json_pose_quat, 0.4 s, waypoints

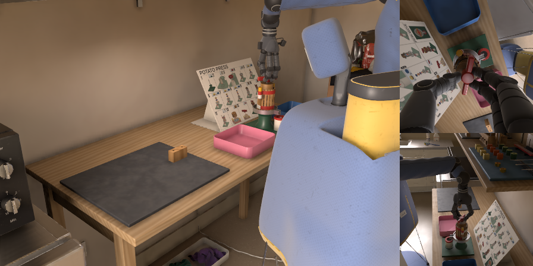R 650 -187 250, 0 0 -100, -99 11 0, 16, tips 0 -21 176, 15 20 178, -15 16 177. Base. Camera -702 816 645, 83 -41 -37, -45 -90 0
{"arm": {"position": [0.650, -0.187, 0.250], "rotation": [0.001, 0.667, -0.745, 0.001], "gripper": 0.016, "thumb": [0.000, -0.021, 0.176], "index": [0.015, 0.020, 0.178], "middle": [-0.015, 0.016, 0.177]}, "base": [0.000, 0.000, 0.000]}

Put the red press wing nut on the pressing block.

{"arm": {"position": [0.651, -0.188, 0.251], "rotation": [0.001, 0.549, -0.836, 0.002], "gripper": 0.001, "thumb": [0.000, -0.012, 0.173], "index": [0.015, 0.012, 0.176], "middle": [-0.015, 0.011, 0.176]}}
